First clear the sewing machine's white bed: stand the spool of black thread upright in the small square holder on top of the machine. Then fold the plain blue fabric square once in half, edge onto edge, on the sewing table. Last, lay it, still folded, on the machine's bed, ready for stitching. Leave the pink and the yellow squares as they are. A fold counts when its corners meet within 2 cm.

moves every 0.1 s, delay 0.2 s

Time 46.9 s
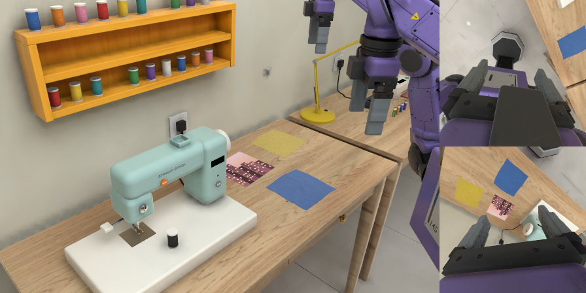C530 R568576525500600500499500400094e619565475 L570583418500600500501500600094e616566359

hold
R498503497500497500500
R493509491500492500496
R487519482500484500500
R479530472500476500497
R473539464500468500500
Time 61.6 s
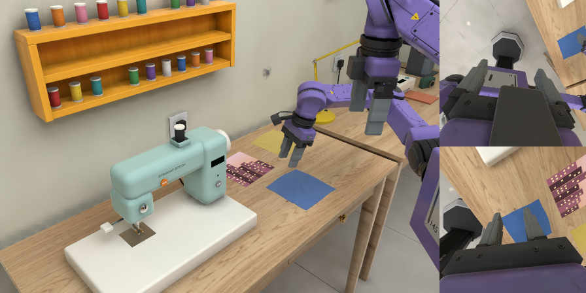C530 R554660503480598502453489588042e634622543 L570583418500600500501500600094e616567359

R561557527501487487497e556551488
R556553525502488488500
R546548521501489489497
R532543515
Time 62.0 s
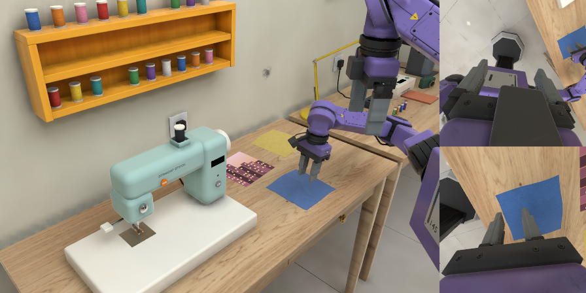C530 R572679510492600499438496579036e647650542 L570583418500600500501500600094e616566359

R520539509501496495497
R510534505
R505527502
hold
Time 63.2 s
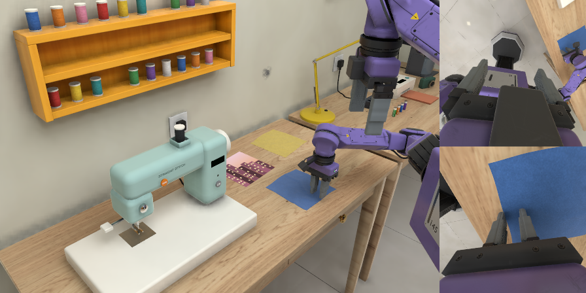C530 R583698515500600500432500573027e663659537 L570583418500600500501500600094e616567359

R496503495
R497506496
R499508497
R500508499
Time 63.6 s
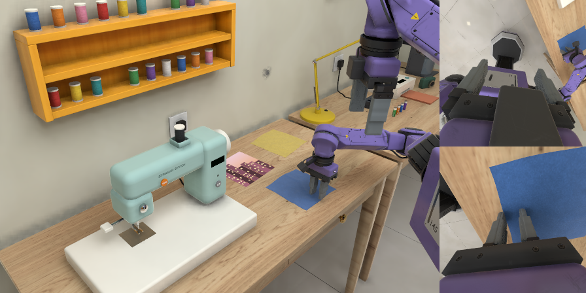C530 R582699514500600500432500573027e662659537 L570583418500600500501500600094e616567359

R500507499
R500505500
R500505500
hold
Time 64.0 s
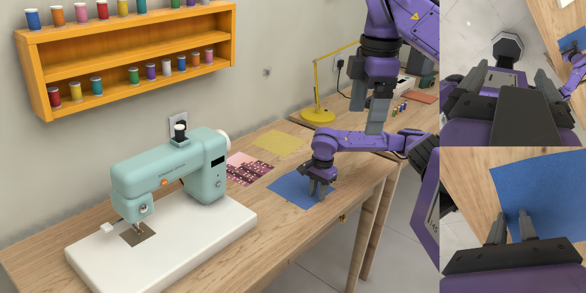C530 R582701514500600500432500573027e661659537 L570583418500600500501500600094e616567359

R500504500500500500496
hold
R500503500500500500496
hold
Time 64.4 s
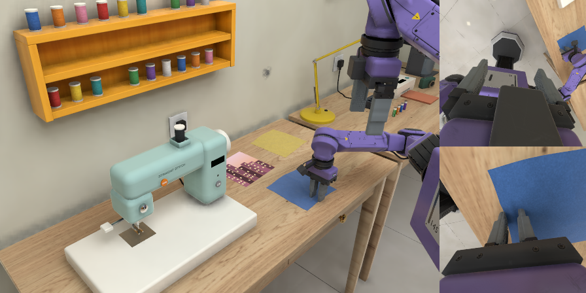C530 R582701514500600500432500573023e661659537 L570583417500600500501500600094e616566359

R500503501500500500496
hold
R500504501500500500496
hold
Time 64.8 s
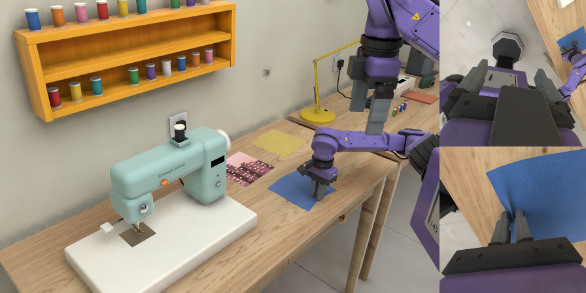C530 R582701514500600500432500573015e662659537 L570583417500600500501500600094e616567359

R500503501500500500497
hold
R500504501500500500497
hold
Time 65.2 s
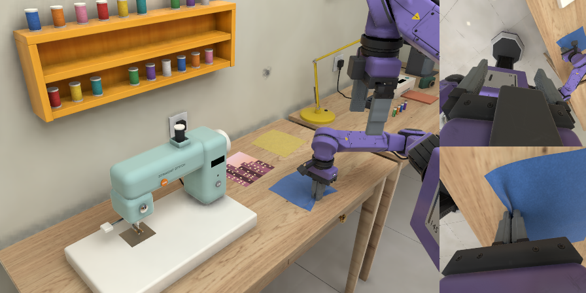C530 R582701514500600500432500573007e662659537 L570583417500600500501500600094e616567359

hold
hold
R500503501496501496500
R500502501492500492500
R499501501485500486500
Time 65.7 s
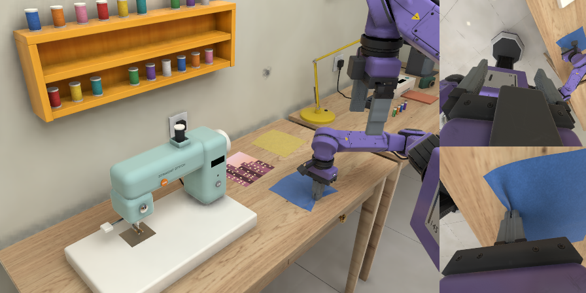C530 R582701514500600500432500573002e662659537 L570583417500600500501500600094e616567359

R498499502479500481500
R498497503474500477500
R497496504471500474500
R496495504469500472500
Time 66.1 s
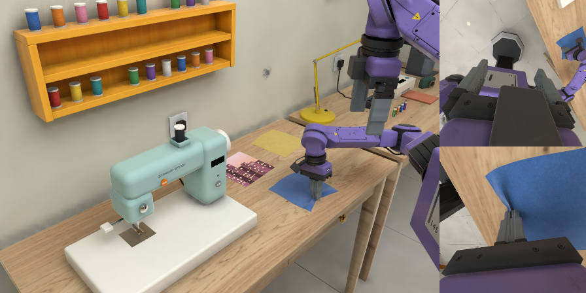C530 R582700514515598484433522571002e656656539 L570583417499600500501500600094e616567359

R496494506469500472500
R493491511471501473500
R488489517474503476500
R479488523481503483500
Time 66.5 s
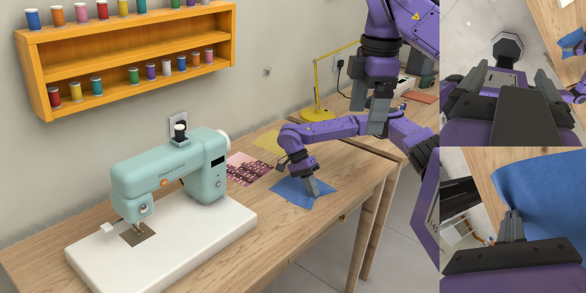C530 R581699515544577455446563556002e642644544 L570583418499600500501500600094e616567359

R471489527488502491500
R466491530496501498500
R465494534501500502500
R468496532505500505500
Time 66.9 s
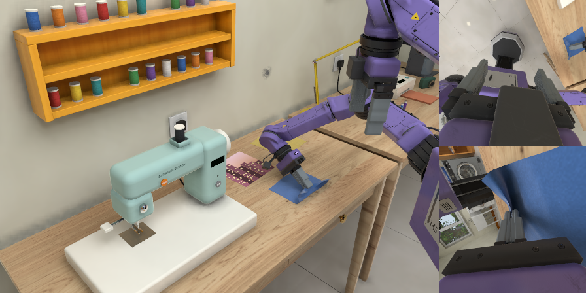C530 R575695523556556440462583542002e617623539 L570583418500600500501500600094e616567359

R473499528506500505500
R482500519505500504500
R490500511
hold
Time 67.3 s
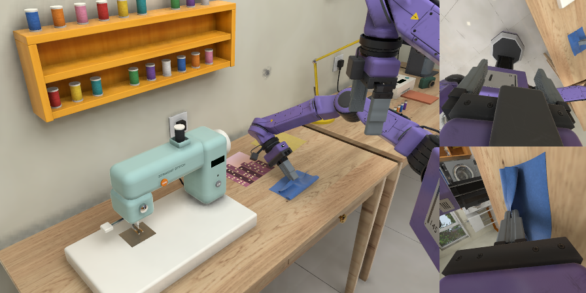C530 R566694531554560441459580544002e604623532 L570583418500600500501500600094e616567359

hold
hold
hold
R498504503502499502500
R496507505503497503500
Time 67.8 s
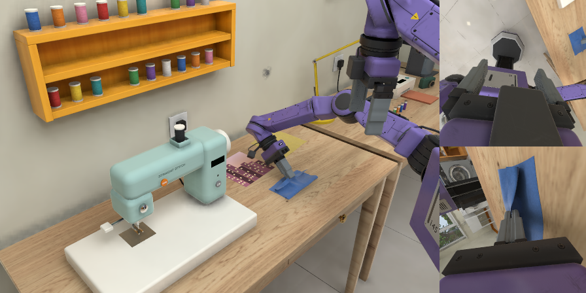C530 R563694534553563443457578546002e601624531 L570583418500600500501500600094e616567359

R495509506504497504500
R495509506504497504512
R496506505504498503500
hold
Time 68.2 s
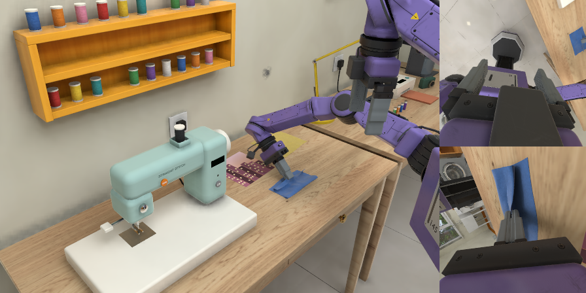C530 R562696536552566446454575547004e601624530 L570583418500600500501500600094e616567359

R499501501501499501500
R499500501
R494499506
R489495513
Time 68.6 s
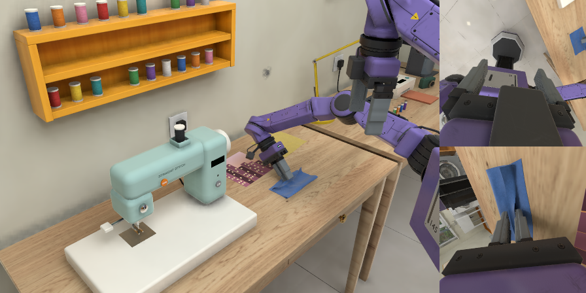C530 R561697537552568448452573549014e601624530 L570583418500600500501500600094e616567359

R485486516
R486477515501501500504
R489473508508504502500
R493475501516509504504
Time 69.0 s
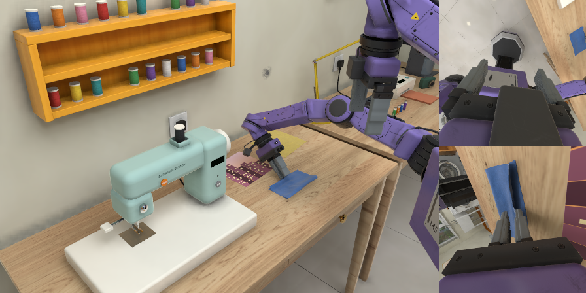C530 R558695541552568448452573548014e596627527 L570583418500600500501500600094e616567359

R495483496524514507500
R495490493529518510505
R494496491531522513500
R493498490532524515505
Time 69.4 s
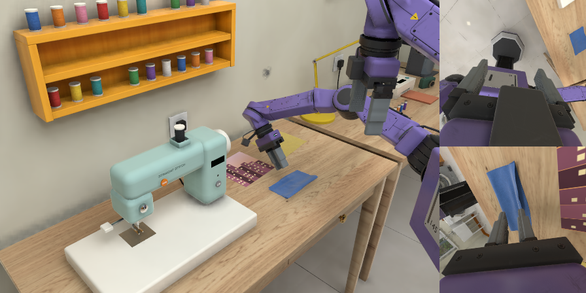C530 R556688542544579457454561565028e601619530 L570583418500600500501500600094e616567359

R493498489530526517500
R493498489528526518506e558535522
R493498488526526520500e551561519
R492498487525527521500e542577512
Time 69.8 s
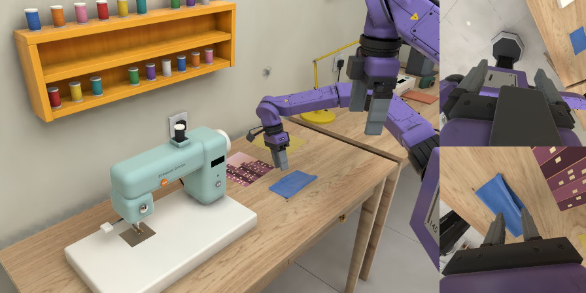C530 R555687539521596479468527591039e622616539 L570583418500600500501500600094e616567359

R491497487522530522500e532571504
R493497488519533522500e525551499
R496498488515535521500e522530498
R498499487511536520500
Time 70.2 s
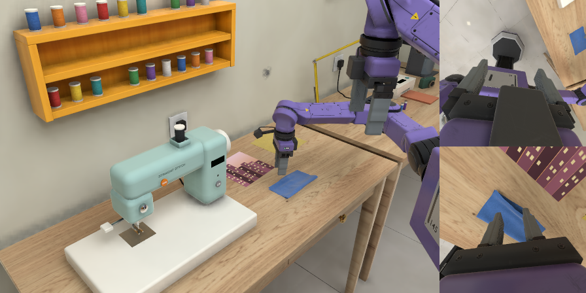C530 R552687535495600503495497600039e637637544 L570583418500600500501500600094e616566359

R499501485508536521500
R499502484506536522500
R498502484504533522500
R499502485502529520500
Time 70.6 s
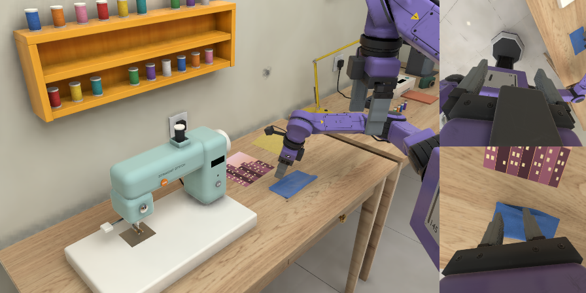C530 R551687531477595521535488593039e643646543 L570583418500600500501500600094e616566359

R499502488501523517500
R499502491500517513500
R499501495500510508500
hold
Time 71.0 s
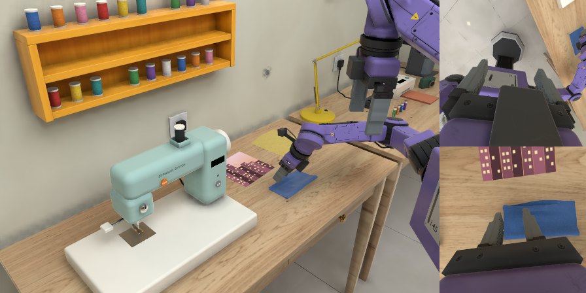C530 R551688527467589532562495578039e646651542 L570583418500600500501500600094e616566359

hold
hold
hold
R500506501500500500503
R500512503500500500505
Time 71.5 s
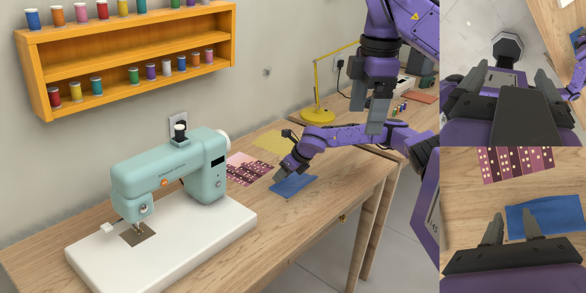C530 R551688525463586535569500572039e646652542 L570583418500600500501500600094e616566359

R500519504
R499523505500500499500
R499522505
R499519504
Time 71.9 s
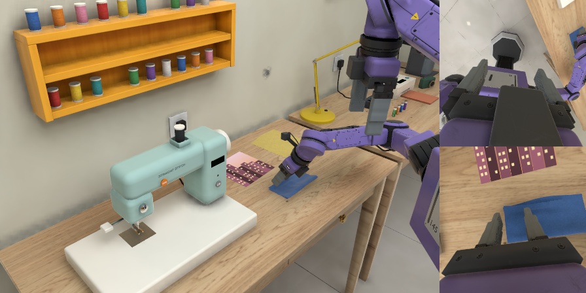C530 R551691526464586535569500572044e647654541 L570583418500600500501500600094e616566359

R499512503
R500506501
R500502500
hold
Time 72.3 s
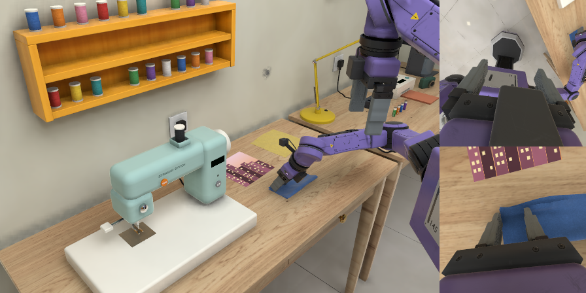C530 R550698528464587535569499572044e647655541 L570583418500600500501500600094e616566359

hold
R500501500
R500503500
R500507500
R500508499
R500507499
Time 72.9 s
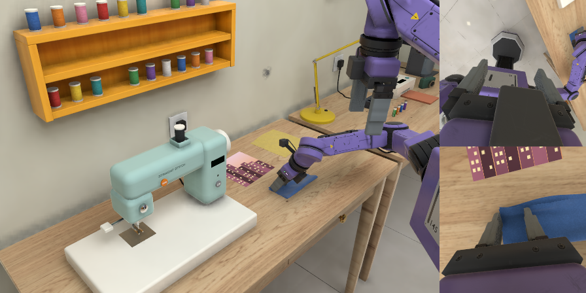C530 R550698528464587535569500572044e647655541 L570583418500600500501500600094e616566359

R500508500
R500507500
R500506500
R500505500499500499496
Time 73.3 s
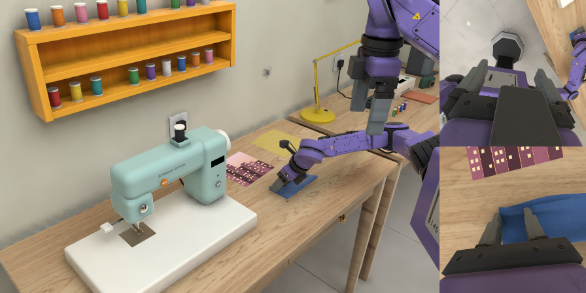C530 R550699527463586535569500572044e647655541 L570583417500600500501500600094e616566359

hold
R501505501499500499496
hold
R501504501500500499496
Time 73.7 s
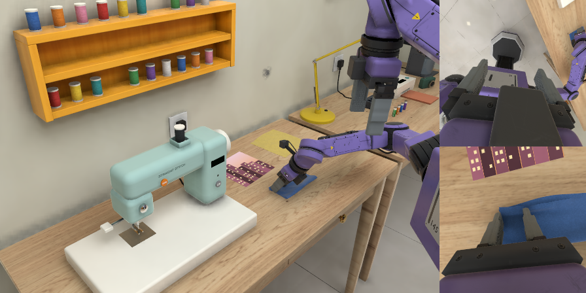C530 R550699527463586535569500572040e647655541 L570583417500600500501500600094e616566359

hold
R500505500500500499496
hold
R500505501500500499496
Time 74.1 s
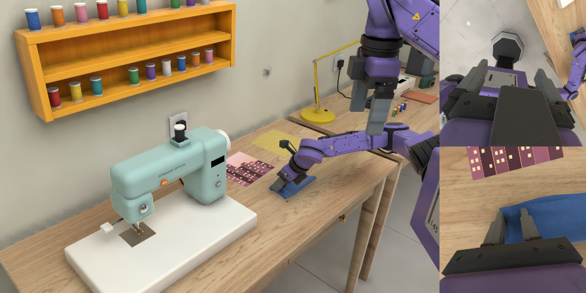C530 R550699527464586535569500572032e648655541 L570583417500600500501500600094e616566359

hold
R501504501500500499496
hold
R501505501499500499496
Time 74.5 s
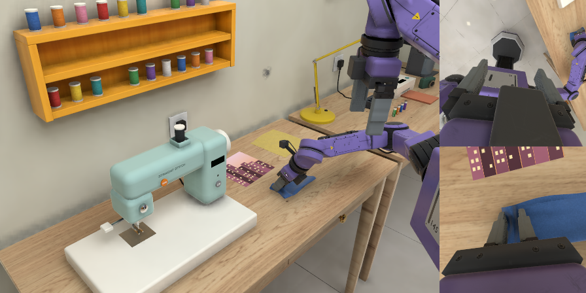C530 R550699527464586535569500572025e647655541 L570583417500600500501500600094e616566359

hold
R500505501499501499496
hold
R500504501500500499497
